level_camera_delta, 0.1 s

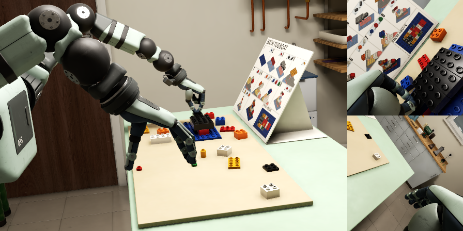R -47 278 737, 0 100 0, 97 0 23, 81, tips 13 -10 103, 18 89 104, 3 89 105, -11 90 102. L 43 419 1546, 0 100 -1, -100 0 -10, 0, tips 14 -34 103, 14 -43 104, 5 -37 57, -8 -34 51. Base. Camera 490, -2 27 96, 100 8 0

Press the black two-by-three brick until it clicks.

R499499500500500500500 L499488501500500500500t499499500i500499500m500500501r500500501 B500500500
